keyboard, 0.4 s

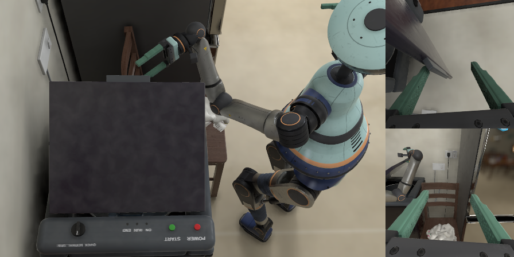R 543 1002 1193, -99 14 2, 2 5 100, 80. L -92 1035 844, -75 14 -65, -11 -99 -9, 80. Camera 2263, 6 85 52, 100 -7 0

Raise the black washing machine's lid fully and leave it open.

L> d4 r80 s58 k4 q9 j5 x1
